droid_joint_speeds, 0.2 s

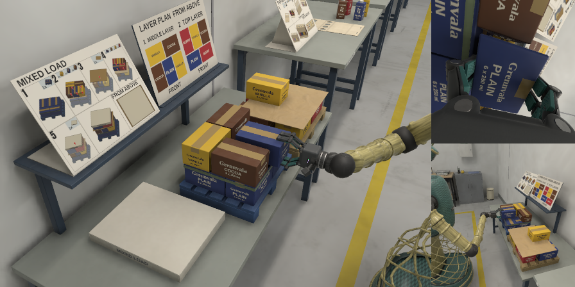R joints 37 6 104 105 -46 72 -16, 679 281 215, 97 24 0, 0 0 100, 92. Torso joints 607. Base. Camera 65 1311 1040, 55 -61 -56, -74 -67 0

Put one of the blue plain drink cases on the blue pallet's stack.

[-0.01, 0.00, -0.04, -0.09, -0.10, -0.04, 0.13, 0.40, 0.000, 0.000, 0.000, 0.00]
